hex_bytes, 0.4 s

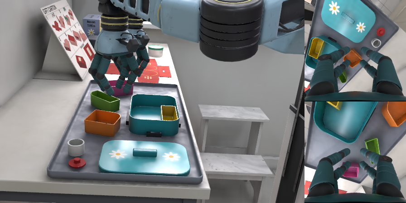R -49 299 1033, -2 100 -2, -86 -2 -50, 22, tips 19 -19 130, 19 19 131, -19 19 131, -19 -19 131. L -71 261 768, 3 100 1, -84 3 -55, 24, tips 19 20 131, 19 -20 131, -19 -20 131, -19 20 131. Base. Camera 422, 2 36 93, 100 -6 0

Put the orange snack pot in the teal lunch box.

69D8287E77F88116BECE98008008008008008008008008008008008006C382791E80D7D4499C7E800800800800800800800800800800800800800800800
